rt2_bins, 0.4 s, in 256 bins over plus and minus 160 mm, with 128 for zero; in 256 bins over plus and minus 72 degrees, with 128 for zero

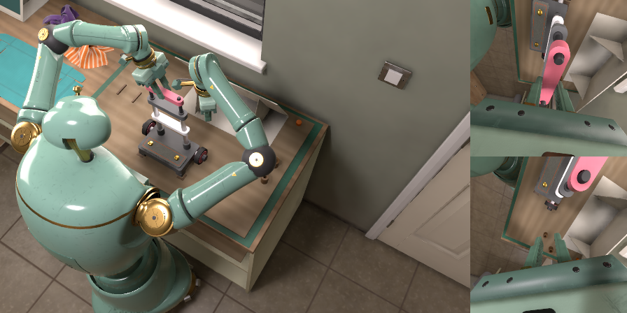R 442 -160 1144, -3 1 -100, 76 65 -1, 24. L 434 1 1154, 0 -35 -94, 100 0 0, 25. Base. Camera -167 -631 2248, 41 25 -88, 52 -85 0

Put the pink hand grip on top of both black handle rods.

0 128 128 128 128 128 128 200 128 127 128 128 128 128 164 128 128 128
